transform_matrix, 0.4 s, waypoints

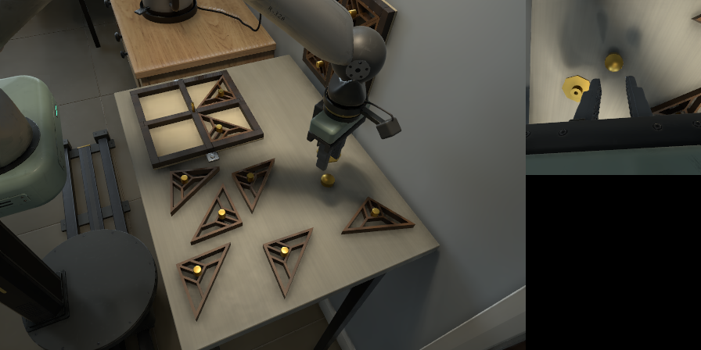R 617 -251 888, -1 0 -100, -92 -40 0, 30. Camera 309 -608 1403, 27 56 -79, 92 -39 4
matrix: 0.399 -0.917 -0.005 0.617 -0.917 -0.399 0.002 -0.251 -0.004 0.004 -1.000 0.888; gripper: 0.030

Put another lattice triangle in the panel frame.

matrix: 0.605 -0.797 -0.004 0.655 -0.797 -0.605 0.000 -0.353 -0.002 0.004 -1.000 0.877
